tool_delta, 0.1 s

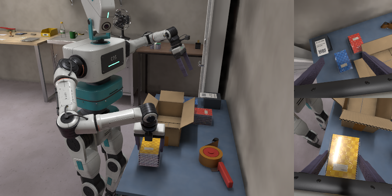R 22 690 952, 4 92 39, 99 1 -12, 95. L 263 492 1483, 43 88 -18, -37 0 -93, 128. Base. Camera 773, 0 42 91, 100 -1 0

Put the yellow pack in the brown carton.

R521500450500500500490 L500500500 B500500500
